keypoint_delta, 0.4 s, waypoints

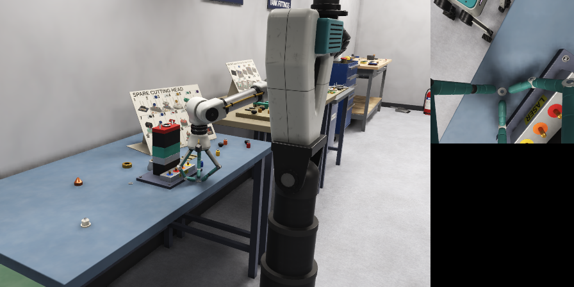R -48 562 1314, 0 100 0, -88 0 48, 26, tips 0 -19 168, 16 10 168, -17 10 168. Base. Camera 548, 1 29 96, 100 -3 0

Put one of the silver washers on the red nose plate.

R500508500500501500500501500t500500500i500500500m500500500 B500500500
